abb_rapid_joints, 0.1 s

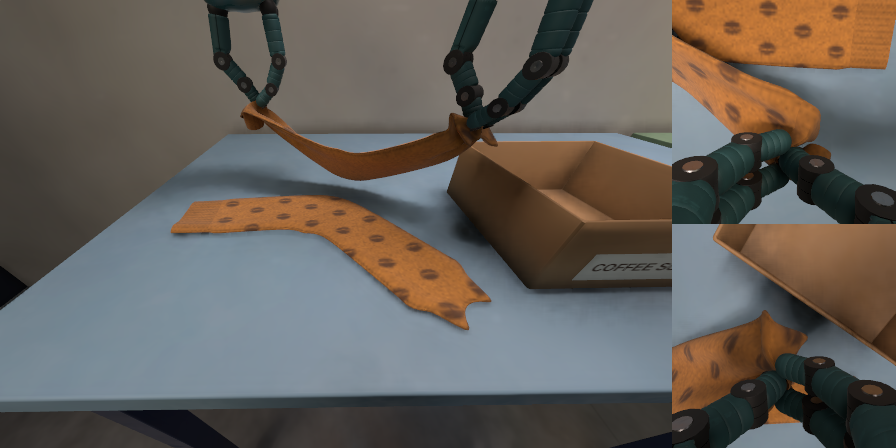R joints 96 51 -61 108 -90 98 31, 451 -94 144, 0 0 -100, -69 -73 0, 0, tips 0 -7 146, 12 3 147, -12 1 146. L joints 129 58 -114 91 -64 67 153, 537 177 143, 0 0 -100, -26 97 0, 0, tips 0 6 146, 12 -4 147, -12 -3 147. Torso joints 438. Base. Head 9 37. Camera 190 13 189, 79 12 -61, 15 -99 0
T_ROB_R: MoveAbsJ [95.6,50.9,-61.1,108.0,-89.8,98.2,30.9], vmax, fine, tool0;
T_ROB_R: g_MoveTo 0.0;
T_ROB_R: Set_thumb [0.0,-7.3,145.9];
T_ROB_R: Set_index [11.5,3.1,147.5];
T_ROB_R: Set_middle [-11.5,0.8,146.4];
T_ROB_L: MoveAbsJ [128.5,57.7,-113.9,91.2,-63.6,67.3,153.3], vmax, fine, tool0;
T_ROB_L: g_MoveTo 0.0;
T_ROB_L: Set_thumb [0.0,5.8,146.0];
T_ROB_L: Set_index [11.5,-3.9,147.2];
T_ROB_L: Set_middle [-11.5,-3.4,147.3];
Set_torso [437.8];
Set_base [0.0,0.0,0.0];
Set_head [8.6,37.3];

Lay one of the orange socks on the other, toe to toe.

T_ROB_R: MoveAbsJ [92.9,50.1,-62.7,111.2,-92.7,96.1,33.7], vmax, fine, tool0;
T_ROB_R: g_MoveTo 0.4;
T_ROB_R: Set_thumb [0.0,24.4,124.7];
T_ROB_R: Set_index [11.5,-23.7,131.1];
T_ROB_R: Set_middle [-11.5,-22.7,132.2];
T_ROB_L: MoveAbsJ [127.1,59.4,-115.4,96.3,-66.7,63.4,156.3], vmax, fine, tool0;
T_ROB_L: Set_thumb [0.0,-25.6,124.7];
T_ROB_L: Set_index [11.5,22.0,131.7];
T_ROB_L: Set_middle [-11.5,22.1,131.9];
Set_base [0.2,-0.1,0.0];
